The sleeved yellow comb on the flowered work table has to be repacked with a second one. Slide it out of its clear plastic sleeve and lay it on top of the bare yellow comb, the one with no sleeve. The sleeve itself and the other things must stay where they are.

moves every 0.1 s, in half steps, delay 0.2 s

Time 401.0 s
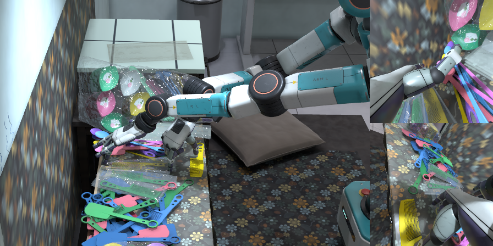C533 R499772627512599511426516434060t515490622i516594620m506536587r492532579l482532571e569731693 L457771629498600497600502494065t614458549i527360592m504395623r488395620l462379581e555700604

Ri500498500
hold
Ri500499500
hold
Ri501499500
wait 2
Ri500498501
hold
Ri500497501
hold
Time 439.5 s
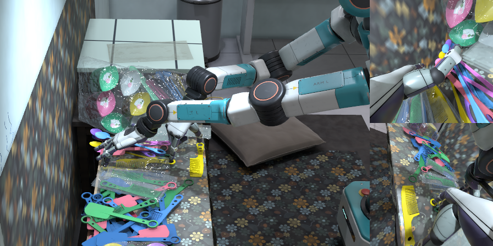C533 R502769639513598512426517435065t515490622i516604618m506536587r492532579l482532571e573732703 L457774628497600497600503491065t614458549i527360592m504394623r487394620l462379581e555703598

R500512498
R504510499
R508508500
R512506500
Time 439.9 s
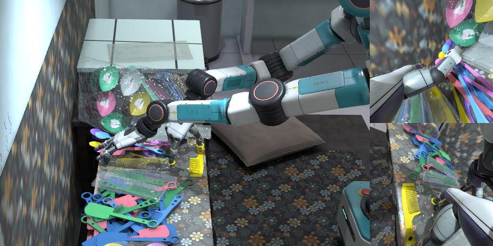C533 R502771640513599512426517435065t515490622i516604618m506536587r492532579l482532571e573732703 L457774628496600497600503491065t614458549i527360592m504395623r487394620l462379581e555703598

R516506497i500498501
R518506498i500497501
R518504498i501497501
R518504498i501497501
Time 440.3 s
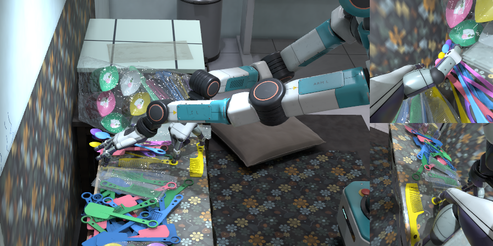C533 R505772639513599512426517435066t515490622i515605618m506536587r492532579l482532571e575733704 L457774628496600497600503491065t614458549i527360592m504395623r487394620l462379581e555703598

R516506499
R510504500
Ri501497501
Ri501496501
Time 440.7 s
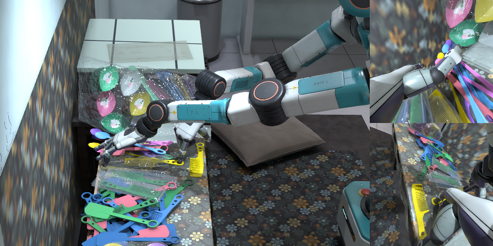C533 R508772639512599512426517435065t515490622i515604618m506536587r492532579l482532571e577735706 L457774628496600497600503491065t614458549i527360592m504395623r487394620l462379581e555703598

hold
Ri500496501
Ri500495501
Ri501494502
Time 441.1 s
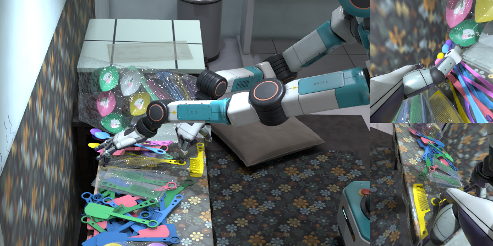C533 R509772639513599512426517435064t515490622i516601619m506536587r492532579l482532571e578735706 L457774628496600497600503491065t614458549i527360592m504395623r487394620l462379581e555703598

hold
hold
Ri500497501
hold
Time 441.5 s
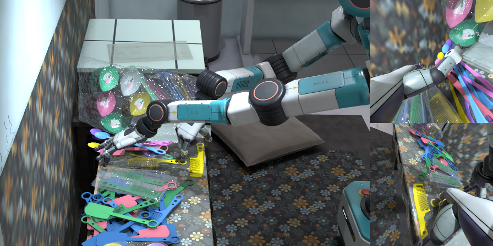C533 R509772639513599512426517435062t515490622i516598620m506536587r492532579l482532571e578735706 L457774628496600497600503491065t614458549i527360592m504395623r487394620l462379581e555703598

Ri500497500
Ri500497500
hold
hold
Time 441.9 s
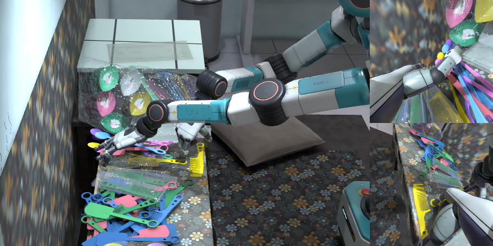C533 R509772639513599512426517435062t515490622i516597620m506536587r492532579l482532571e578735706 L457774628496600497600503491065t614458549i527360592m504395623r487394620l462379581e555703598

hold
Ri500498501
Ri501498501
hold
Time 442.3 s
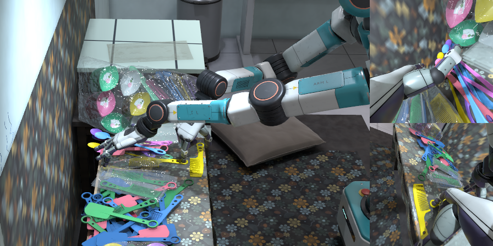C533 R509772639513599512426517435061t515490622i516595620m506536587r492532579l482532571e578735706 L457774628496600497600503491065t614458549i527360592m504395623r487394620l462379581e555703598

Ri501498500
hold
Ri500499500
hold
hold
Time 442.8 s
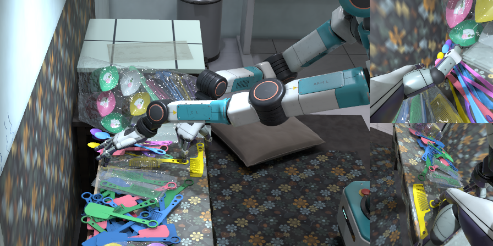C533 R509772639513599512426517435060t515490622i516593621m506536587r492532579l482532571e578735706 L457774628496600497600503491065t614458549i527360592m504395623r487394620l462379581e555703598

hold
Ri499499500
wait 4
Ri500499501
hold
hold
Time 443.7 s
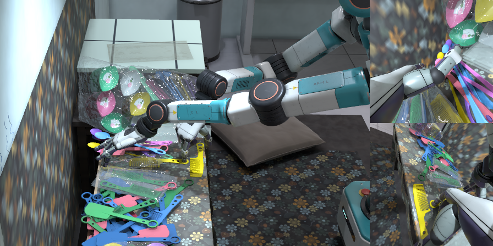C533 R509772639513599512426517435060t515490622i516593621m506536587r492532579l482532571e578735706 L457774628496600497600503491065t614458549i527360592m504395623r487394620l462379581e555703598

hold
Ri500501499
Ri500503499
Ri500504498
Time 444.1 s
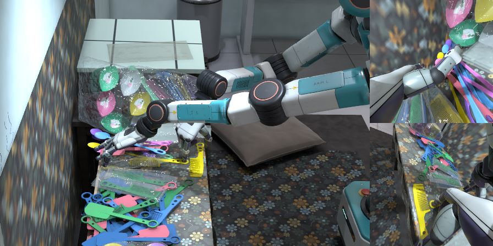C533 R509772639513599512426517435059t515490622i516592622m506536587r492532579l482532571e578735706 L457774628496600497600503491065t614458549i527360592m504395623r487394620l462379581e555703598

Ri500505499
hold
Ri501502500
Ri501500500
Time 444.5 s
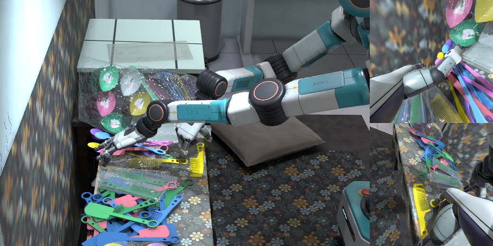C533 R510772639513599512426517435062t515490622i516597620m506536587r492532579l482532571e578735706 L457774628496600497600503491065t614458549i527360592m504395623r487394620l462379581e555703598

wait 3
Ri500499500
hold
Ri500498500
hold
R498492500i500498501
R498474500i500497501e490486510
R498474500i499504499
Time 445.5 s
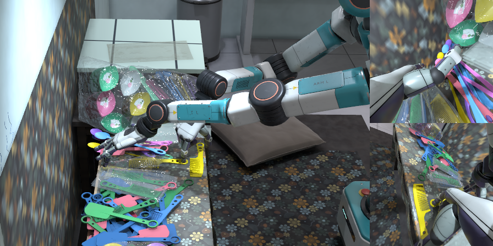C533 R509772639513599512426517435061t515490622i516596620m506536587r492532579l482532571e578735706 L457774628496600497600503491065t614458549i527360592m504395623r487394620l462379581e555703598

Ri499508498
hold
Ri500505499
R498504498t500501500i500501500
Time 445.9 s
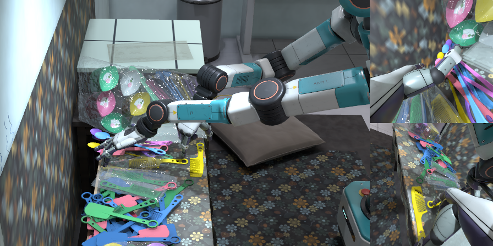C533 R510767639513599512426517435063t515490622i515599620m506536587r492532579l482532571e576733707 L457774628496600497600503491066t614458549i527360592m504394623r487394620l462379581e555703598

R493506495498488500500t500505500i500497501
R486510491494474501500t500508500i500494502
R482512489493466504500t500510500i500491503
R481512487493464504500t500510499i500490502
